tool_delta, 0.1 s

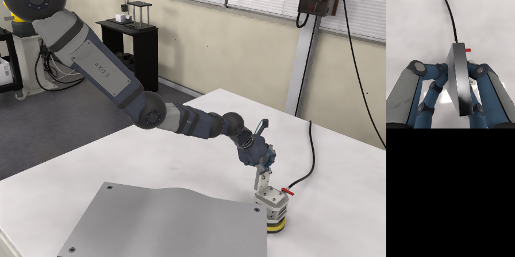R 266 665 948, 54 77 35, 10 36 -93, 10, tips 0 -14 144, 13 4 145, 4 13 145, -9 -6 142. Base. Camera 888, 2 49 87, 100 -4 0

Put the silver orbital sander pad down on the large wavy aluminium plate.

R502500497500499490490t500522486i468493475m494467476r525510482 B500500500
